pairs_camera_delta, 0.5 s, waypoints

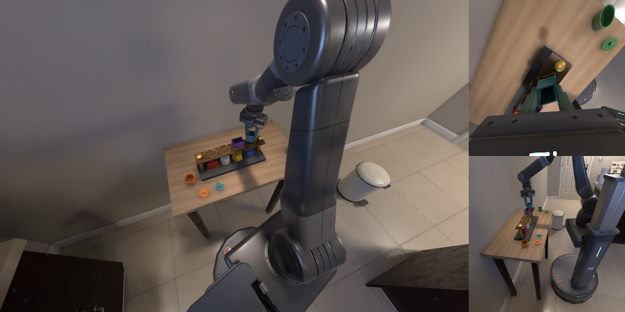R 81 -102 742, 0 61 79, 86 40 -31, 36. Base. Head 54 52. Camera 1519, 0 -61 -79

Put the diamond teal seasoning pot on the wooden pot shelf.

position x=-1 y=+6 z=+7 rotation rx=-0.2 ry=-0.3 rz=+0.3 grip=-9 | base forward=+0 left=+0 turn_left=+0.0
